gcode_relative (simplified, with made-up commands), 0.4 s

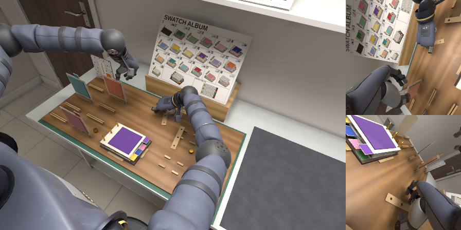R 624 67 30, 22 5 -97, -23 97 0, 30, tips 15 16 107, 16 78 107, 7 43 74, -10 40 66, -21 39 60. L 565 238 233, -12 51 -85, -91 28 29, 26, tips 15 -27 124, 24 -67 125, 7 -67 126, -10 -40 66, -22 -39 60. Base. Camera 92 -241 748, 58 29 -76, 48 -87 3

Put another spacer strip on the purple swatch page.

T1 G91 G1 X0.0 Y-0.1 Z-2.5
T2 G91 G1 X22.9 Y62.3 Z-13.5 A-12.2 B-10.1 C14.7 S25.6
